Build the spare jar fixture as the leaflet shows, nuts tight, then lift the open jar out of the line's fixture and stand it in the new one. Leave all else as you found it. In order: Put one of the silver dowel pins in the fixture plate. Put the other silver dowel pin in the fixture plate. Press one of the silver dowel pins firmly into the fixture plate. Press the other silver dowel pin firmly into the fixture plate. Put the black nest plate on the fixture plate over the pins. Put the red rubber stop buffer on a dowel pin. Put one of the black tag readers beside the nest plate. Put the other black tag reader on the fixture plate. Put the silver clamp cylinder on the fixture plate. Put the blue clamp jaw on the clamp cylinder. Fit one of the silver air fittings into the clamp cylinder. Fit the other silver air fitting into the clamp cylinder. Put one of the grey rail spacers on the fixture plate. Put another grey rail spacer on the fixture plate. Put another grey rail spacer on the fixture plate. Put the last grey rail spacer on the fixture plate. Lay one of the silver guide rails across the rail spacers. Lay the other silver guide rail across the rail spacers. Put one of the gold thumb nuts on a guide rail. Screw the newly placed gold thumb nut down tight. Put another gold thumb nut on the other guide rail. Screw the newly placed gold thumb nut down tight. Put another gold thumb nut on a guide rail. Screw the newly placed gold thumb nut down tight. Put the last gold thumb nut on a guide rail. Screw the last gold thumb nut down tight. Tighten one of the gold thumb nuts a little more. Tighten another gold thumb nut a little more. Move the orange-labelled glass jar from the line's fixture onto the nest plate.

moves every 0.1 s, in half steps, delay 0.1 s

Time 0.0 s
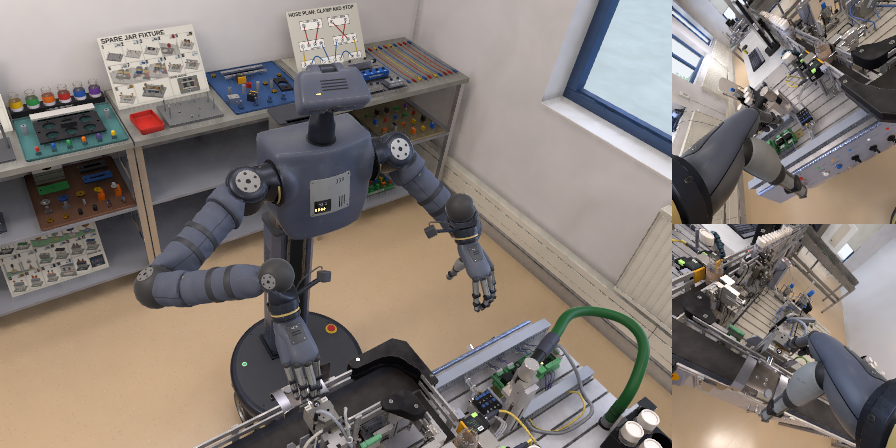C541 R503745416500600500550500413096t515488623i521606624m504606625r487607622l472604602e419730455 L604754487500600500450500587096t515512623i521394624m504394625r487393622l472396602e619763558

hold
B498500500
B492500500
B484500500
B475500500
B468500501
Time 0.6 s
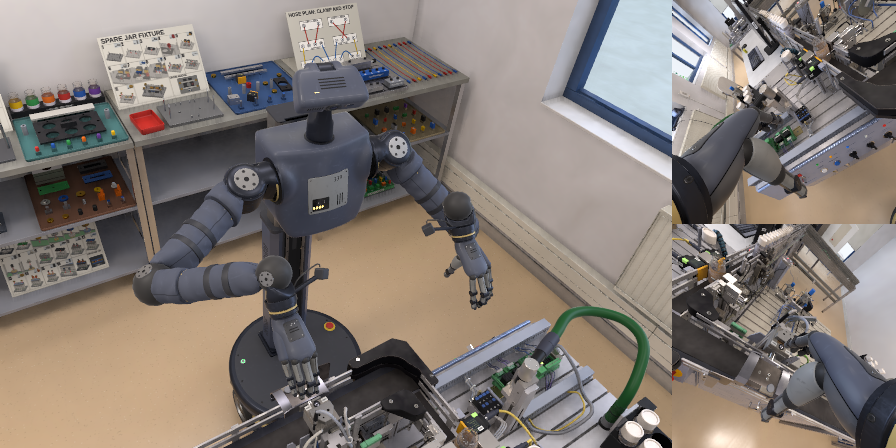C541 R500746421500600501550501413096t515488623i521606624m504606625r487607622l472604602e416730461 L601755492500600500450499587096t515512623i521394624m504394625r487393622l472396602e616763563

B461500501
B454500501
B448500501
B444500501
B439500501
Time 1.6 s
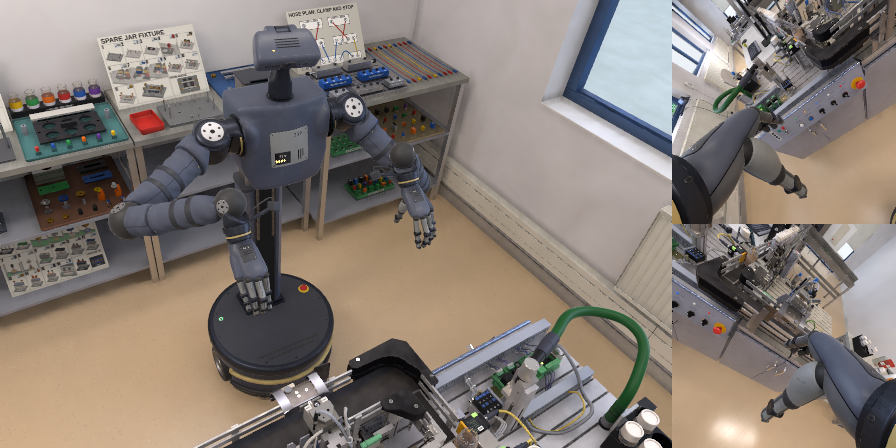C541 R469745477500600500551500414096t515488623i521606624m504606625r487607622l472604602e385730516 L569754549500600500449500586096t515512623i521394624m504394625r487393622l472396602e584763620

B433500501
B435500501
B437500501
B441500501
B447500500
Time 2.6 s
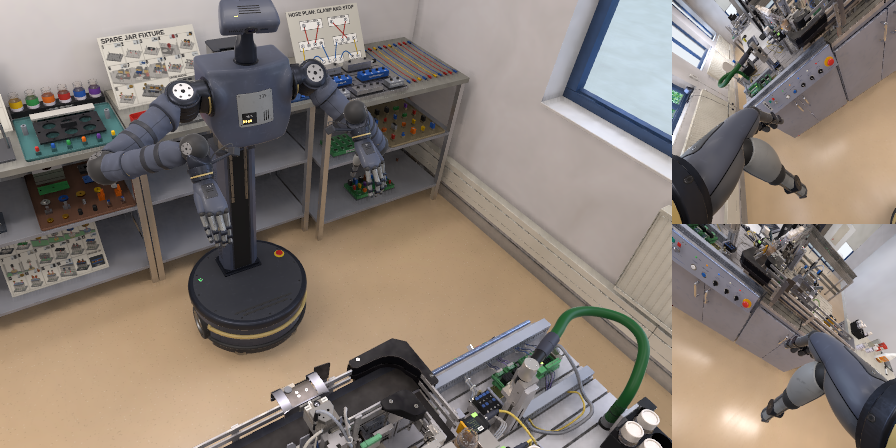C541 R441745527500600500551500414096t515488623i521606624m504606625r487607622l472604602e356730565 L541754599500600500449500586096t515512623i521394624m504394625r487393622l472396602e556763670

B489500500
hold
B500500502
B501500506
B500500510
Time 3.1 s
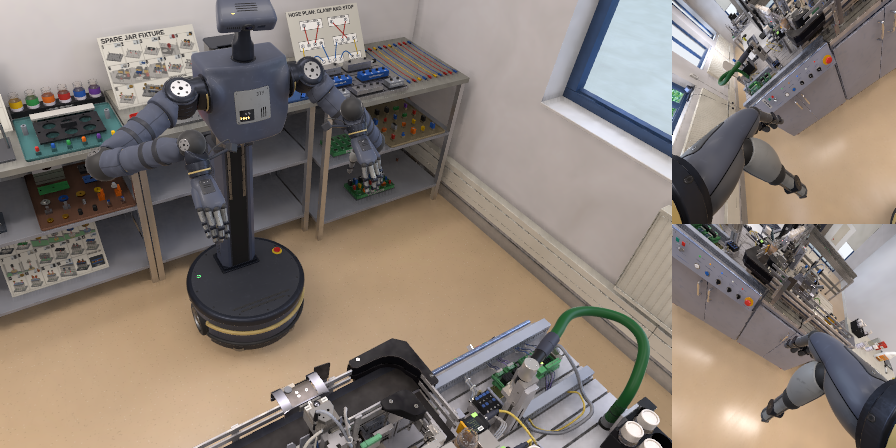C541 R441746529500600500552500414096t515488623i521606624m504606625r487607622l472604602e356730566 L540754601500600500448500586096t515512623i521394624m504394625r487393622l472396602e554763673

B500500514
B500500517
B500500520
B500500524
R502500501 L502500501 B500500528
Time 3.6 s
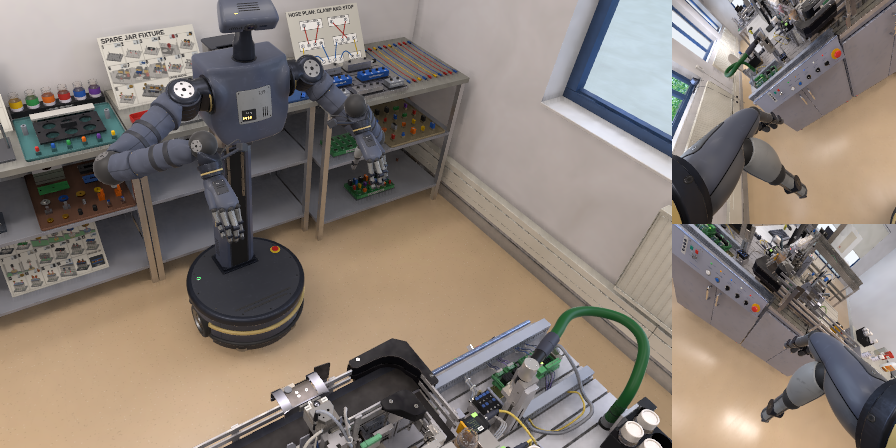C541 R451745530500600500558500418096t515488623i521606624m504606625r487607622l472604602e364730561 L545754609500600500442500582096t515512623i521394624m504394625r487393622l472396602e554763681

B500500531
B500500534
B500500537
R501500498 B500500541
B500500544
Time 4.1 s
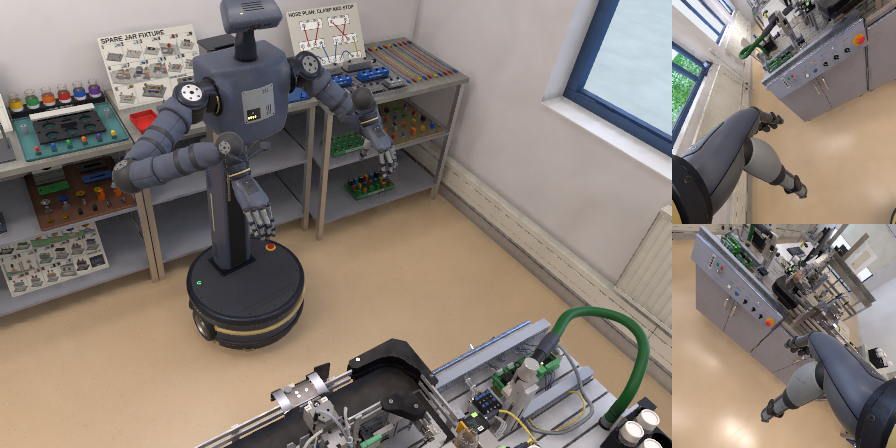C541 R472745534500600500568500427096t515488623i521606624m504606625r487607622l472604602e381731553 L554754625500600500432500573096t515512623i521394624m504394625r487393622l472396602e553763698

B500500547
B500500550
B500500553
B500500556
B500500558
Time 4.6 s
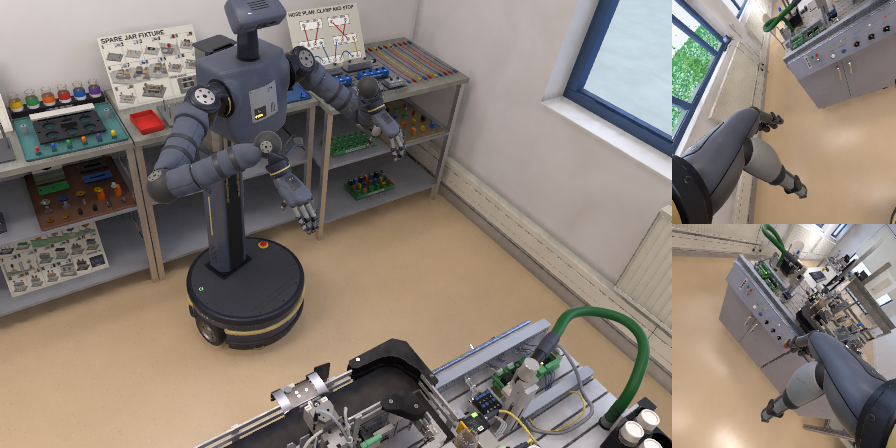C541 R500745544500600500581500442096t515488623i521606624m504606625r487607622l472604602e408731545 L563754650500600500419500558096t515512623i521394624m504394625r487393622l472396602e548763721

R500500503 L500500503 B500500561
B500500564
B500500566
B500500568
B500500570
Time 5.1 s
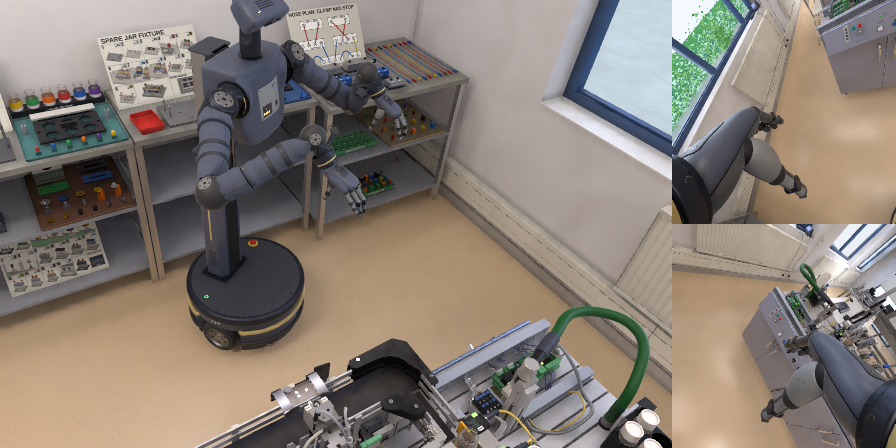C541 R532745565500600500593500464096t515488623i521606624m504606625r487607622l472604602e443731542 L567754683500600500407500536096t515512623i521394624m504394625r487393622l472396602e534763748

B500500573
B500500575
R502498501 B500500576
B500500578
B500500579
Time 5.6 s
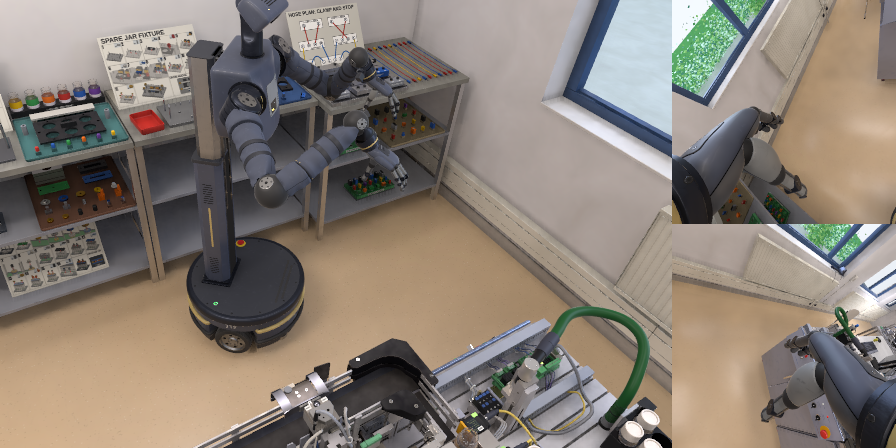C541 R562745598500600500600500492096t515488623i521606624m504606625r487607622l472604602e483731551 L560754721500600500400500508096t515512623i521394624m504394625r487393622l472396602e511763774

B500500581
B500500582
B500500583
B500500584
B500500585
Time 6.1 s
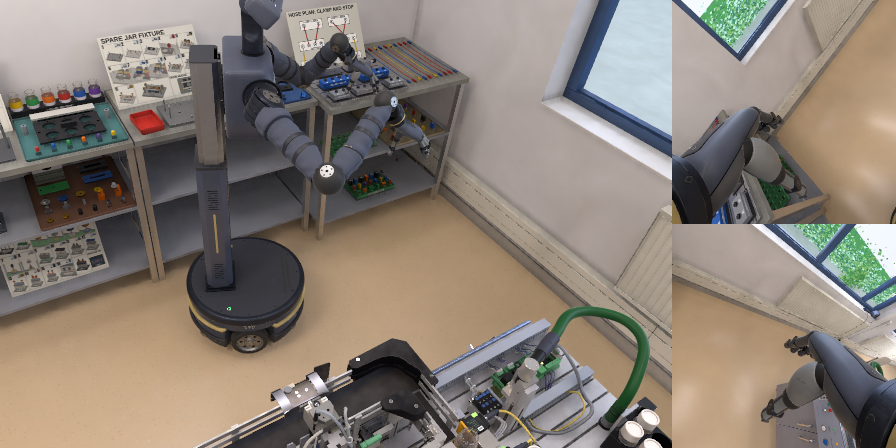C541 R582745642500600500597500524096t515488623i521606624m504606625r487607622l472604602e521731573 L541754759500600500403500476096t515512623i521394624m504394625r487393622l472396602e478763793

B500500586
B500500586
B500500587
B500500587
B500500587
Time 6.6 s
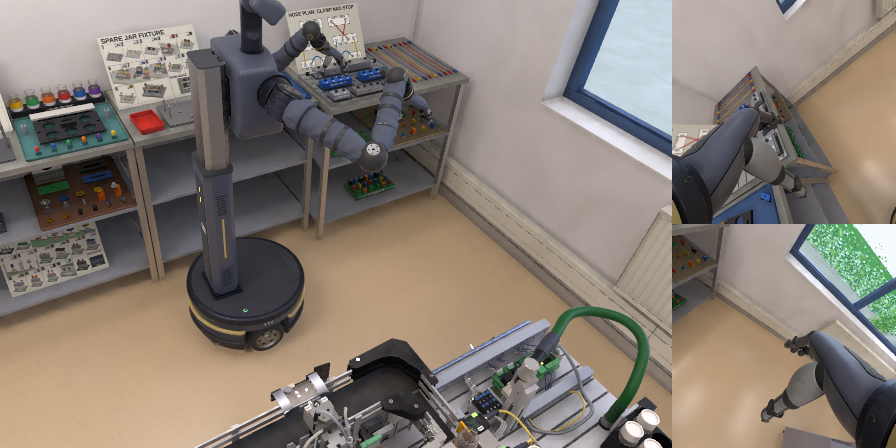C541 R586745693500600500584500554096t515488623i521606624m504606625r487607622l472604602e552731607 L510754790500600500416500446096t515512623i521394624m504394625r487393622l472396602e438763801

B500500586
B500500586
B500500586
B500500585
B500500584
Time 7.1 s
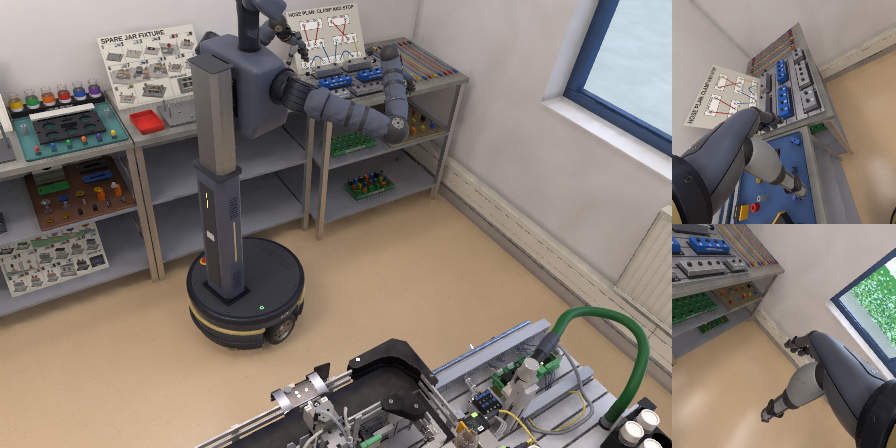C541 R574745742500600500562500579096t515488623i521606624m504606625r487607622l472604602e569731649 L470754808500600500438500421096t515512623i521394624m504394625r487393622l472396602e399763796

R498500499 B500500583
B500500583
B500500581
B500500580
B500500578
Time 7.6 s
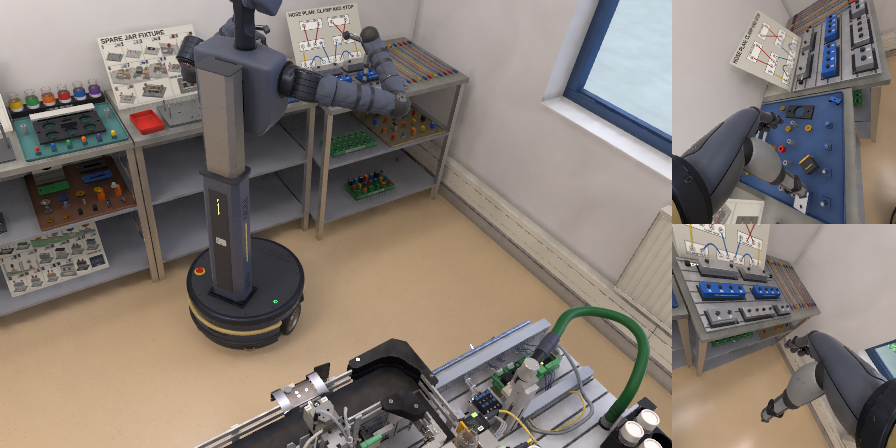C541 R548745782500600500534500594096t515488623i521606624m504606625r487607622l472604602e573731693 L429754813500600500466500406096t515512623i521394624m504394625r487393622l472396602e365763779

B500500577
B500500575
B500500573
B500500570
B500500568
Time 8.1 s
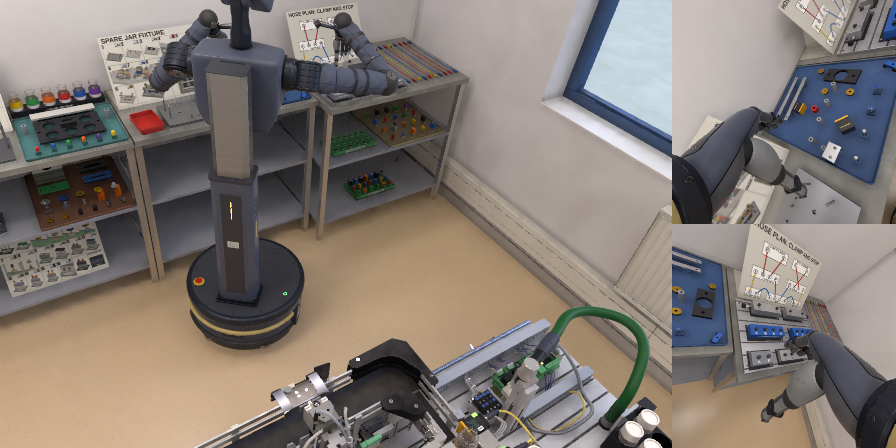C541 R515745810500600500506500600096t515488623i521606624m504606625r487607622l472604602e563731732 L392754806500600500494500400096t515512623i521394624m504394625r487393622l472396602e340763756

B500500566
B500500564
B500500561
R501500498 B500500558
B500500556
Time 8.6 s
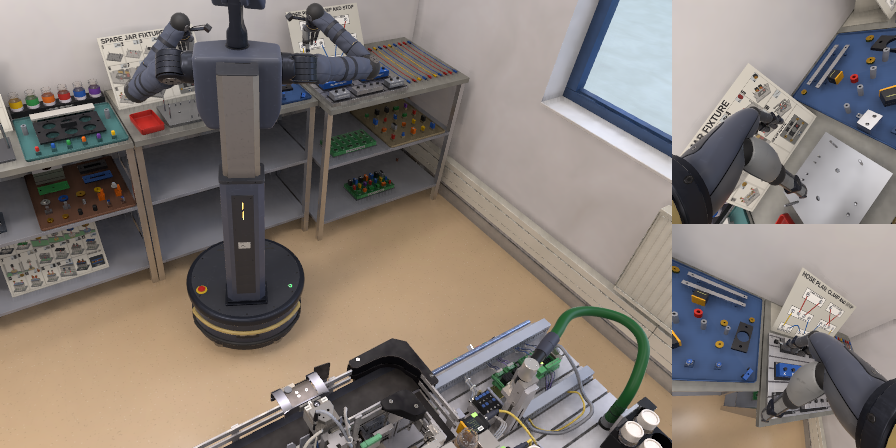C541 R481745826500600500482500598096t515488623i521606624m504606625r487607622l472604602e547731762 L363754792500600500518500402096t515512623i521394624m504394625r487393622l472396602e325763731

B500500553
B500500550
B500500547
B500500544
B500500541
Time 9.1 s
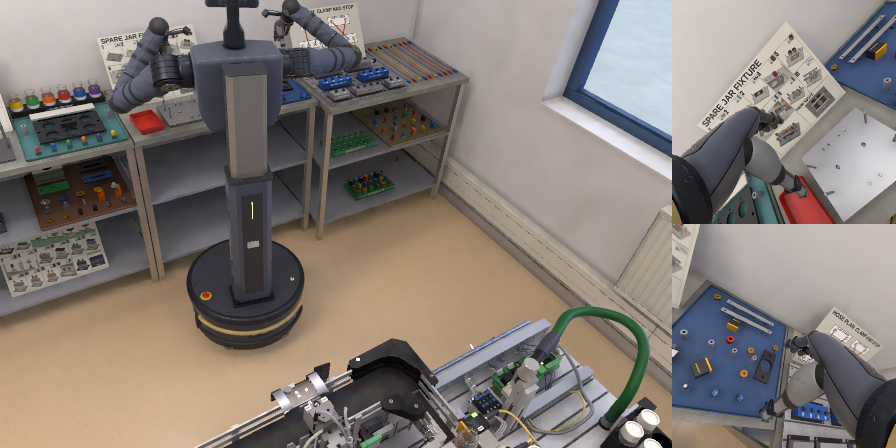C541 R453745832500600500463500593096t515488623i521606624m504606625r487607622l472604602e530731782 L343754777500600500537500407096t515512623i521394624m504394625r487393622l472396602e317763709

L503500500 B500500538
B500500534
R503498500 B500500531
B500500528
B500500524
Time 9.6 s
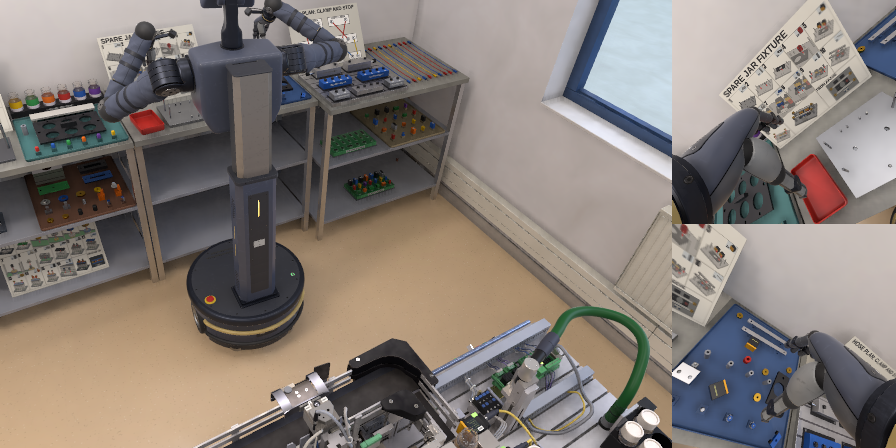C541 R433745833500600500452500587096t515488623i521606624m504606625r487607622l472604602e517730793 L331754764500600500549500413096t515512623i521394624m504394625r487393622l472396602e315763693

B500500520
B500500517
R503500500 L500498503 B500500513
B500500510
L502500501 B500500506
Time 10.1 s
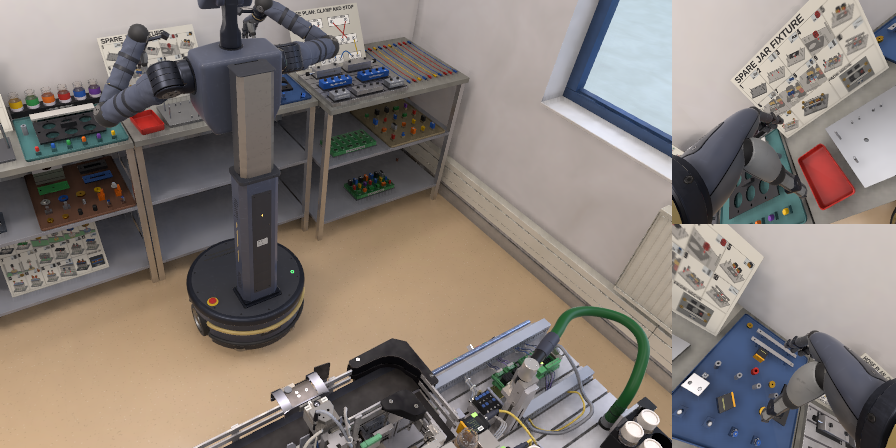C541 R424745833500600500446500584096t515488623i521606624m504606625r487607622l472604602e510730798 L327754758500600500554500416096t515512623i521394624m504394625r487393622l472396602e314763687

hold
R500500500
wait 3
Ri501500500r500494501l500499500
Ri502500500m501500500r500467498l502482507
Rm502500500r502438474l505451500
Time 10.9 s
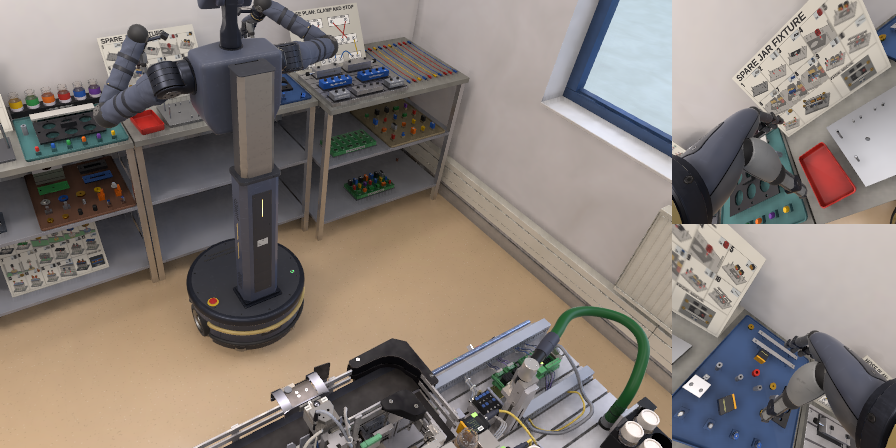C541 R424745833500600500446500584096t515488623i522605624m504606625r487597623l472600604e509730798 L326754758500600500554500416096t515512623i521394624m504394625r487393622l472396602e314763686

Ri502500500r502443453l507437475
Rr503467451l505454453
Rr502492471l503482460
Rl500499479
Rl501500496
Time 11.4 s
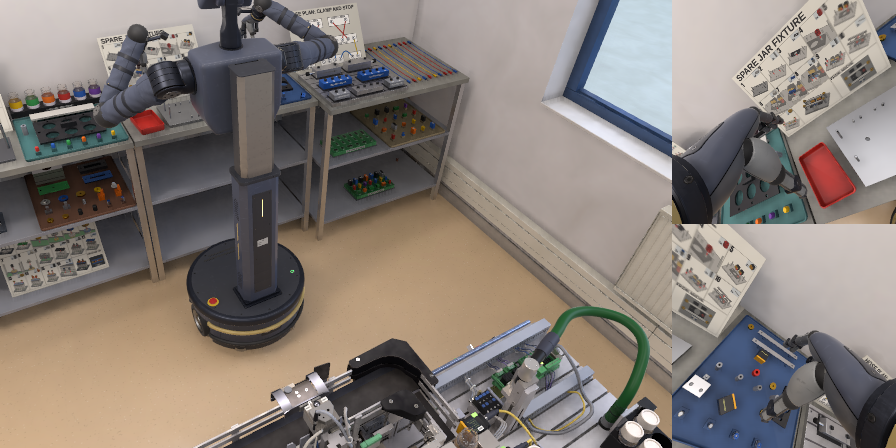C541 R424745833500600500446500584096t515488623i524605624m506606625r490539571l478538563e509730798 L326754758500600500554500416096t515512623i521394624m504394625r487393622l472396602e314763686

R500502497t500507501i500490501m500493500r500501496l501501496 L496500499500502500500
R498508493t500512501i500485501m500488500 L490502500503506500500e490496477
R498516486t500512501i500486500m500488500l500501498 L484508500506514499500e483492458
R498524478t500513500i500489500m500488500 L477512497510520500500e482494439
R496530473t500513500i500488500m500488500r500500499 L473514496511524499500
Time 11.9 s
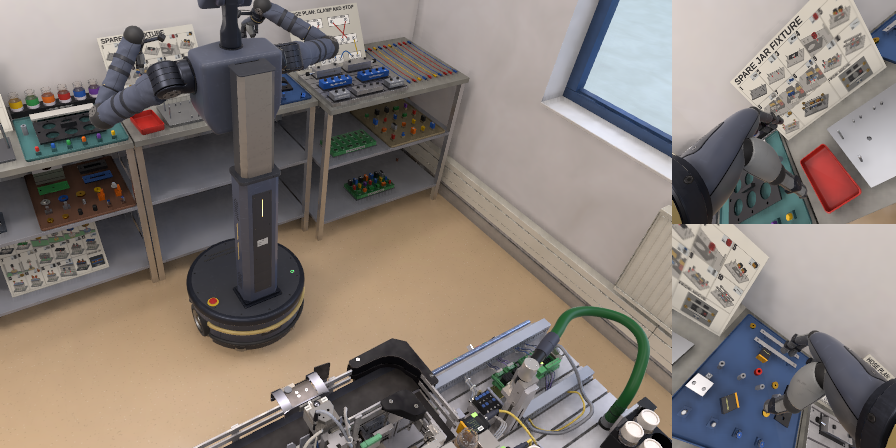C541 R423749830500600500446500584075t515501624i524589625m506593625r490540567l479539560e511731797 L323756758500600504545503411096t515512623i521394624m504394625r487393622l472396602e311761678

R496530473t500513500i500487500m500488500 L474514497513526497500
R496530476t500513500i500488500m501488500 L473516499513526497500
R498530478t500511500i500490500m501488500 L472518500513526500500
R499530476t500510500i500495500m500489500 L472516503513526500500
R497528475t500502500i500496500m500495500 L473516501511524499500
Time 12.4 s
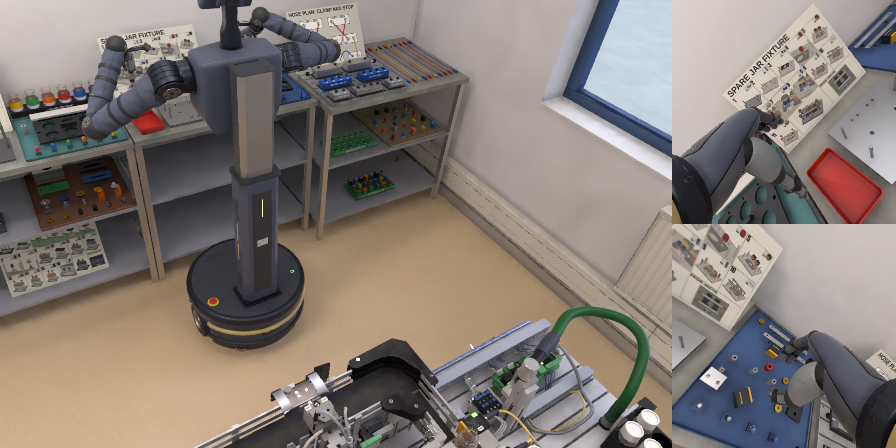C541 R422757823500600500446500584038t515520624i524572625m507574625r490540566l479539560e513734795 L316760758504599515522514403096t515512623i521394624m504394625r487393622l472396602e312763664

R496526476500502500500t500502500m500496500 L472516500511524499500
R493528477 L470516499513526500500
R493530477t501509498i499495499m500495498r500500498l500500499 L470516499513526500500
R497530475t500501500i500499500m500499500r499500500l500499500 L470518499511524499500
R499528473t500501500i500501500m500501500l500499500 L472516500511524499500
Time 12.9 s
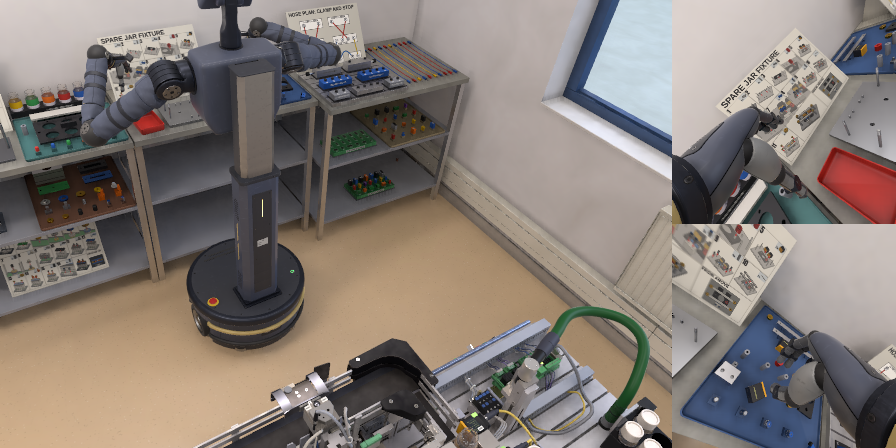C541 R421765816500600500447500585027t516526623i523568625m506568624r490540565l479539559e513737794 L308765759510597524498524403096t515512623i521394624m504394625r487393622l472396602e313764656

R496528473m500502501r500500501l500500501 L472514500511526499500
R494530475 L470514499513526500500
R494532475 L470514499513526500500
R494530475 L472514500511526499500
R497532475 L472514503511524499500
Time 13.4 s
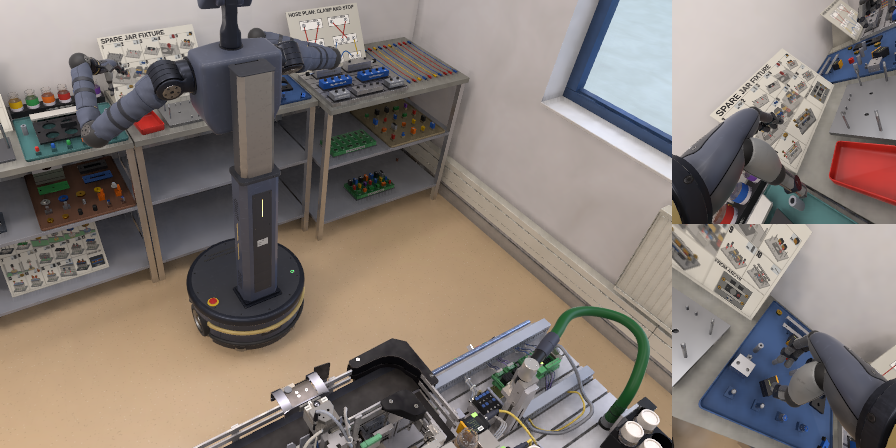C541 R420774809500600500447500585032t515523624i524570625m507570625r490540566l478539560e513741793 L300768759518593532475535410096t515512623i521394624m504394625r487393622l472396602e313765658

R498532478 L472516503511524499500
R496528476 L470516502510526500500
R494528475 L470516502512526502500
R496530476500502500500 L470516502513526500500
R496528476 L473516501511524499500
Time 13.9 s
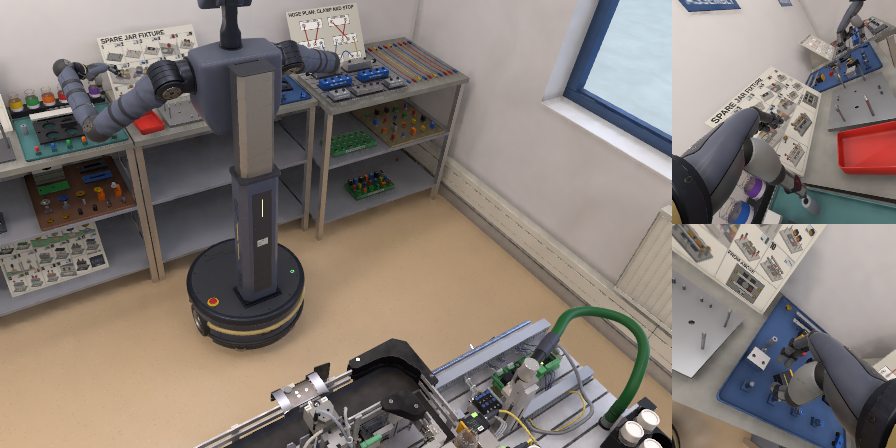C541 R419782803500600500447500585032t515523624i524570625m507570625r490540566l478539560e512745791 L292773760527589537454545424096t515512623i521394624m504394625r487393622l472396602e312764667

R496524476 L476514501508520499500
R497518482 L480510499507516501500
R497512487 L486506502504512501500
R498506493 L493504502503508500500
L497502500
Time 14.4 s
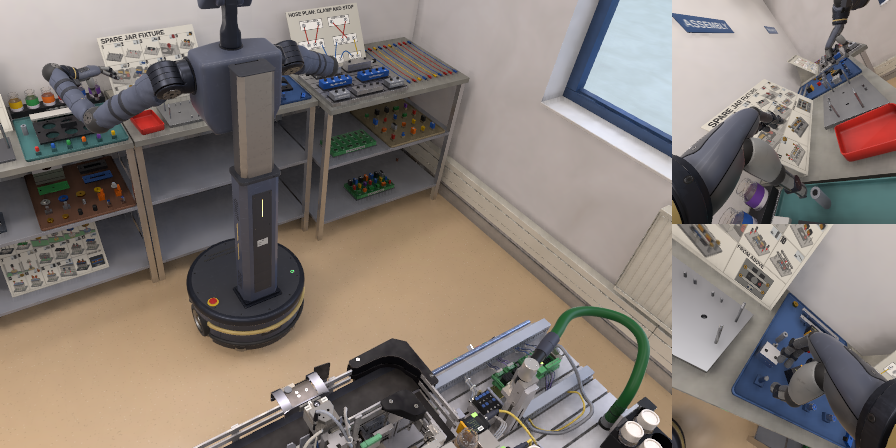C541 R418786798500600500447500585032t515523624i524570625m507570625r490540566l478539560e511749790 L288775760533586538444550434096t515512623i521394624m504394625r487393622l472396602e310761675

R500502500
hold
hold
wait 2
L498500499
hold
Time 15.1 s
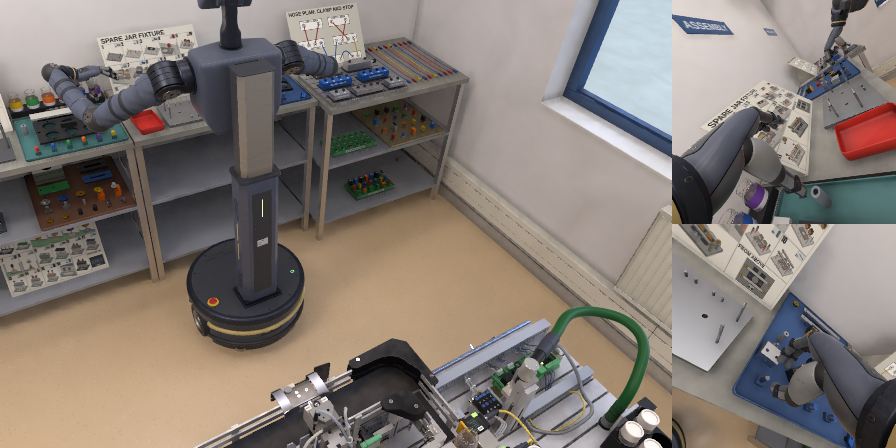C541 R418787798500600500447500585032t515523624i524570625m507570625r490540566l478539560e511749790 L287775760533586538444550434096t515512623i521394624m504394625r487393622l472396602e310761675

L498500499
hold
hold
R502506501t500503500i500497500m500497500
R502516501t500505500i500495500m500495500
R503526500t500502500i500498500m500498500
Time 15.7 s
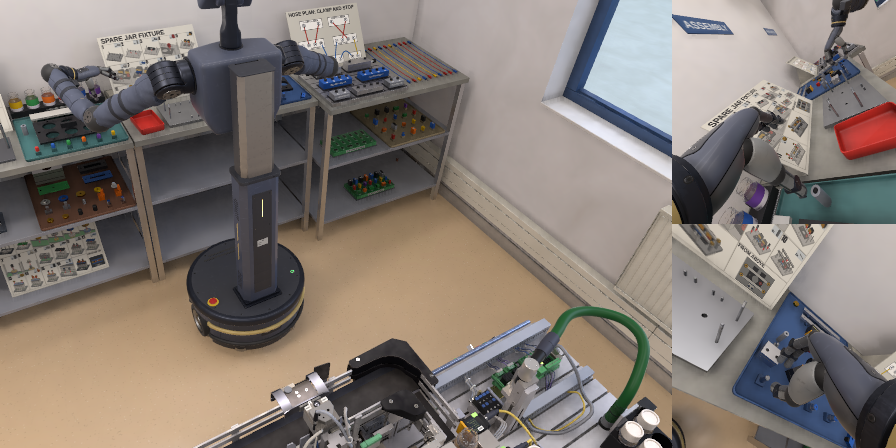C541 R418788799500600500447500585027t515526624i524568625m506568625r490540566l478539560e511749790 L287775760533586538444550434096t515512623i521394624m504394625r487393622l472396602e310761675

R501532498t500509498i500496499m500496499r500500499l501500499
R501534498t500501500i500499500m500499500r499500500
R500536497t500506499i500496499m500496499r500500499
R501532498t501512497i499493499m499493498r500500497l500500498
R501526498t500501500i500499500m500499500r501500500l500500501
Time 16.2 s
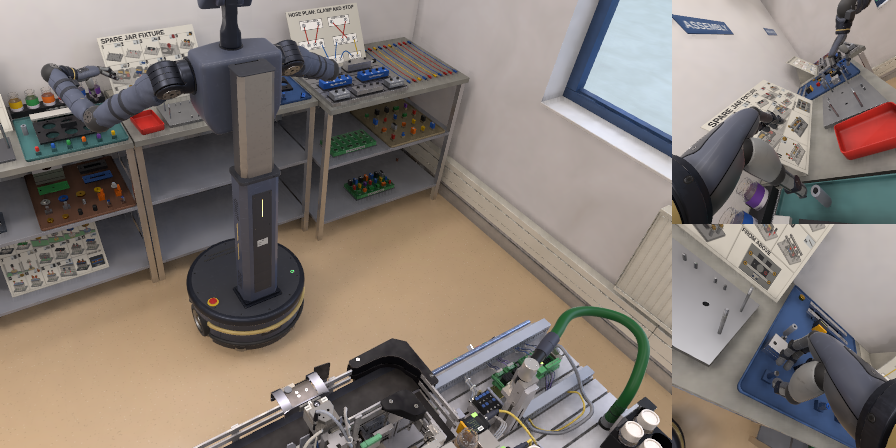C541 R418798798500600500447500585014t516533623i523563624m506563624r490540565l479539559e512752788 L287775760533586538444550434096t515512623i521394624m504394625r487393622l472396602e310761675

R501518498t499495501i500502501m500503501r500500501l500500501
R501510498
R500506500498500499500
R500502500t500498501i500501500
hold
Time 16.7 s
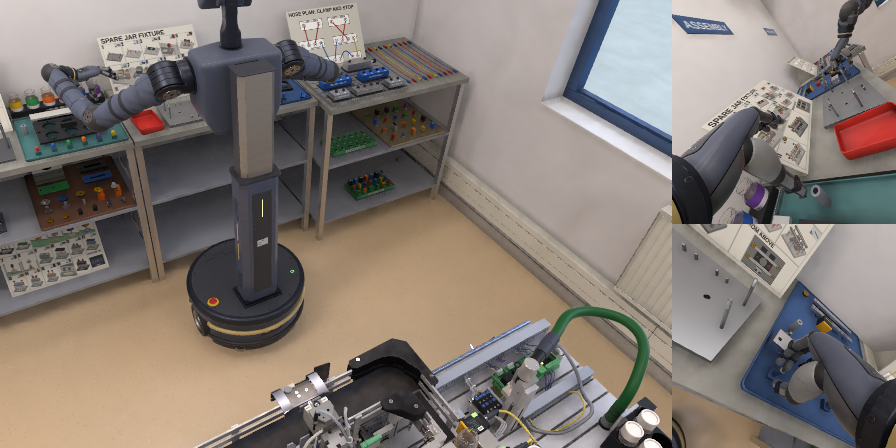C541 R418801798500600499447501585022t514528624i524565625m506566625r490540566l479539560e512753787 L287775760533586538444550434096t515512623i521394624m504394625r487393622l472396602e310761675

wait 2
Rt500505500i500496500m500496500
Rt500506500m500495500
Rt500506500i500495500
Rt500505500i500495500m500495500
Rt500505500i500495500m500495500
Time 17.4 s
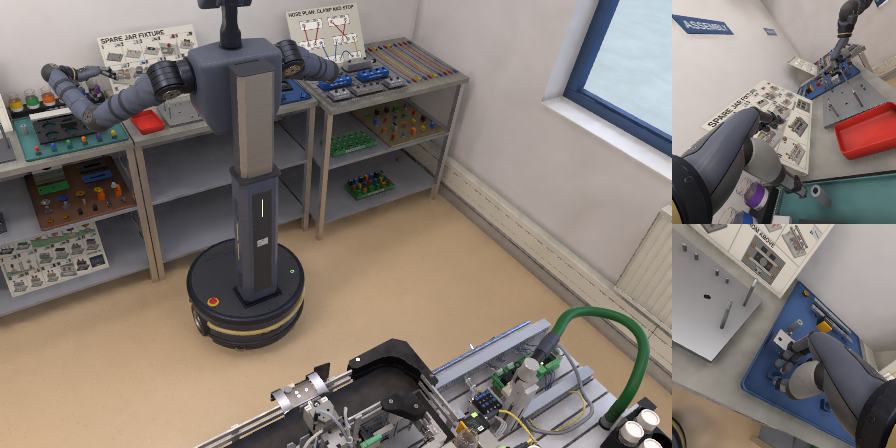C541 R418800798500600499447501585010t515535625i524560625m506560625r490540566l479539560e512753787 L287775760533586538444550434096t515512623i521394624m504394625r487393622l472396602e310761675

Rt500505500i500495500m500495500
Rt500505500i500495500m500495500
Rt500501500i500495500m500495500
Rt501507498i499497499m500497499
Rt502518493i498493497m499494496r500500498l500500498
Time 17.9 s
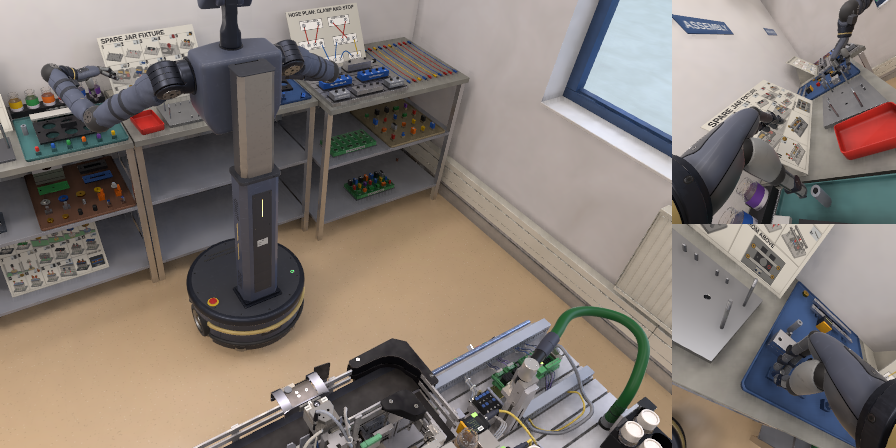C541 R418800798500600499447501585002t515537625i524554626m506555626r490540566l479539560e512753787 L287775760533586538444550434096t515512623i521394624m504394625r487393622l472396602e310761675

Rt503528487i497490494m499490493r500500497l501500497
Rt503528486i497487494m499488493
Rt503526488i497484493r500500497l501501497
Ri497484494r500500497
Ri497488495l500500498
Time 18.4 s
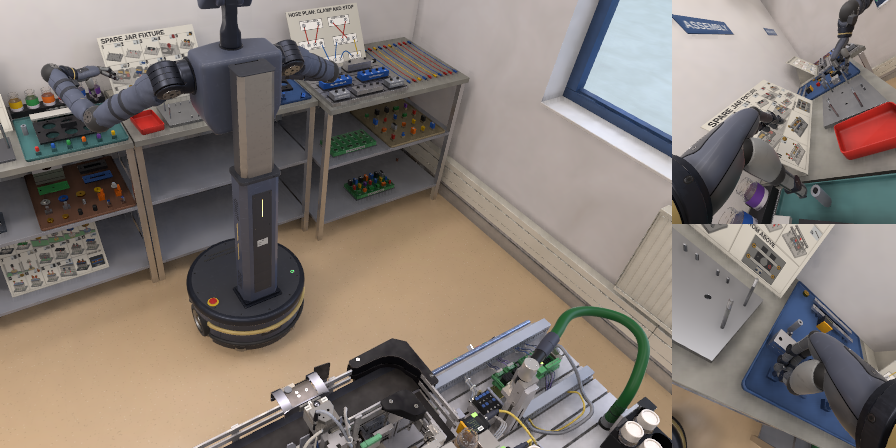C541 R418800798500600499447501585000t515548622i523548623m506550622r490540562l479540556e512753787 L287775760533586538444550434096t515512623i521394624m504394625r487393622l472396602e310761675

Rr500500497l500500498
Rl500500498
Rr500501497l500501498 L500500500
R497496503l500501498
R497490503502500501500l500501498
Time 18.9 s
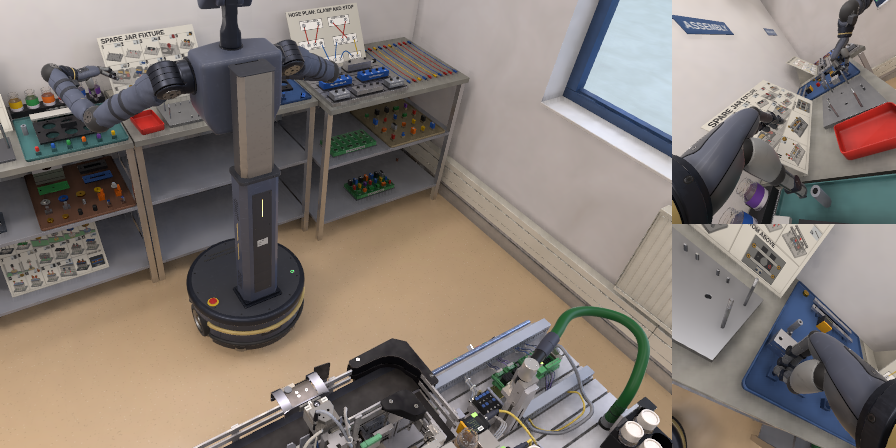C541 R418800798501600499447501585000t514548622i523548623m506550622r490541558l479540553e512753787 L287775760533586538444550434096t515512623i521394624m504394625r487393622l472396602e310761675

R497482503r500501499
R499478504l500501499
R497476503r499501499
R497476503t504518491r499501499
R500502500t504519490m500492497r499501499
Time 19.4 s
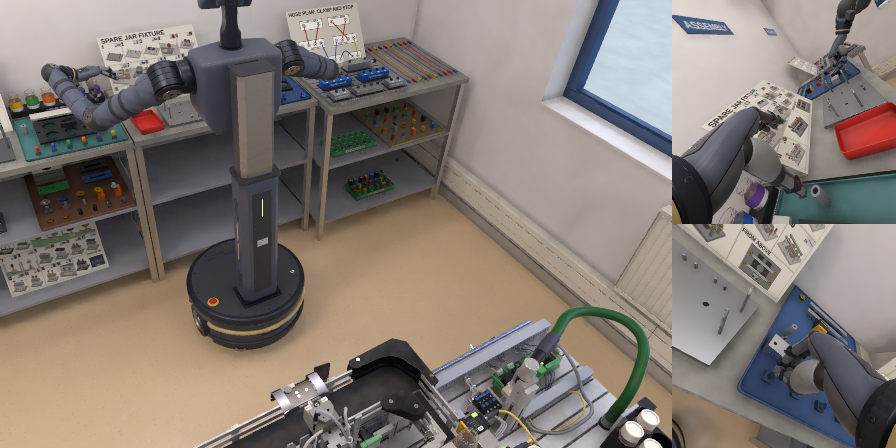C541 R418795798500600500447500585000t514548622i523548623m506550622r490542556l478542551e512751788 L287775760533586538444550434096t515512623i521394624m504394625r487393622l472396602e310761675

Rr500501499
R501504498
Rt503520490m498492496
Ri498492497
Rt503518491m499496498
